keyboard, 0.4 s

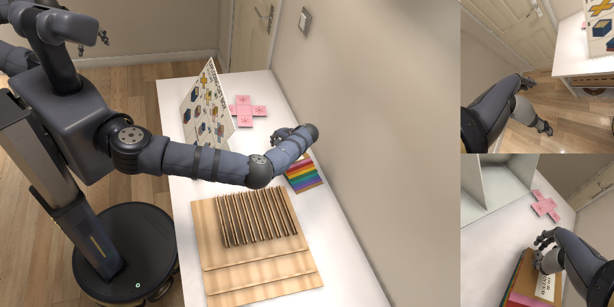R 255 941 790, 0 100 0, -39 0 92, 30, tips 9 34 124, 24 81 125, 2 78 130, -10 41 66, -21 39 60. L -501 720 1096, 0 100 0, -66 0 -75, 96, tips 15 12 123, 21 -106 124, 4 -106 125, -13 -107 122, -28 -104 102. Base. Camera 1002, 5 78 63, 100 -6 0

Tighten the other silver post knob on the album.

R> d4 r12 w6 z17 thumb 4 -8 0 index 0 -3 0 middle 3 -5 -3
